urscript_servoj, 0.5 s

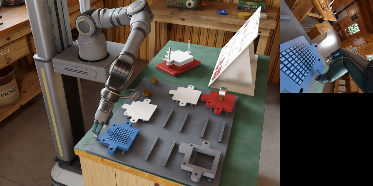R joints -2 71 -71 95 46 33 17, 332 -431 44, -22 -4 -97, -1 -100 5, 33, tips 13 6 105, 13 68 105, 5 36 63. Torso joints 582. Base. Camera 720 -1025 657, -32 77 -55, 93 38 -1
servoj([-0.0329, 1.2318, -1.2308, 1.6531, 0.8099, 0.5732, 0.2972])
rq_move(149)
set_thumb([0.013, 0.006, 0.105])
set_index([0.013, 0.068, 0.105])
set_middle([0.005, 0.036, 0.063])
set_torso([0.582])
set_base([0.000, 0.000, 0.0000])

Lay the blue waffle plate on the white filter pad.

servoj([0.1649, 0.8723, -0.9694, 1.8240, 1.0465, 0.3060, -0.0987])
rq_move(176)
set_thumb([0.013, 0.013, 0.104])
set_index([0.013, 0.063, 0.105])
set_middle([0.004, 0.036, 0.062])
set_torso([0.580])
